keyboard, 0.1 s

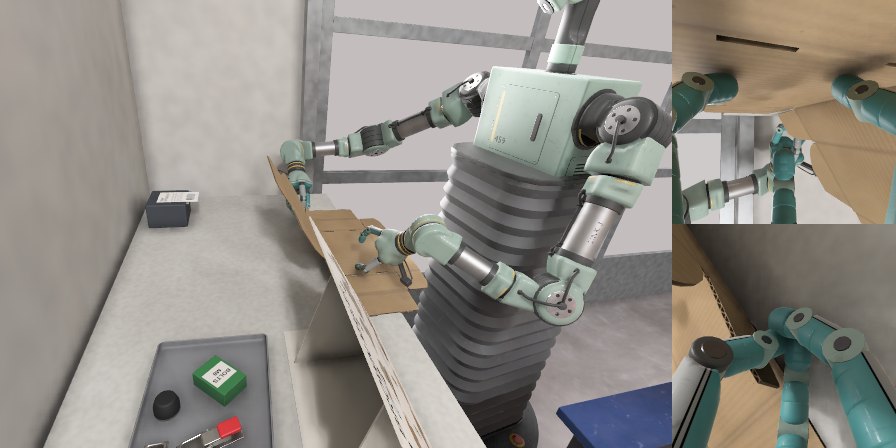R -69 516 1088, 20 67 -71, -27 74 62, 3, tips 0 -3 144, 11 -10 147, 8 7 140. L 129 516 867, -46 62 63, -52 39 -76, 70, tips 0 44 146, 38 -21 147, -36 -21 147. Base. Camera 549, 4 44 90, 100 -8 0

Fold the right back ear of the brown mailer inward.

R> d14 r3 w4 e1 l1 z12 thumb 0 -4 0 index 4 2 1 middle -4 2 1 L> z18 thumb 0 -2 -1 index -6 1 0 middle 2 1 0
